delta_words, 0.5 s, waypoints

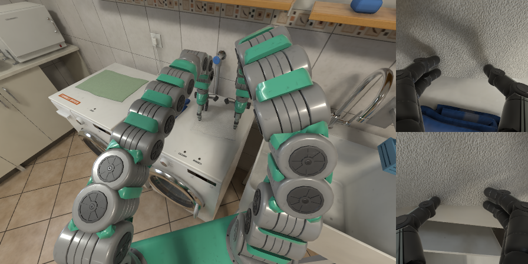R 211 616 621, 0 100 0, 31 0 95, 68, tips 0 -43 146, 12 42 146, -12 42 146. L 24 613 682, 0 100 0, -30 0 -95, 67, tips 0 43 146, 12 -42 147, -12 -42 147. Camera 639, 0 75 66, 100 0 0

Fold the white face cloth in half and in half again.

R down 8 open 1t500501500i500499500m500499501 L down 10 tipaway 0t500499499i500501500m500501500
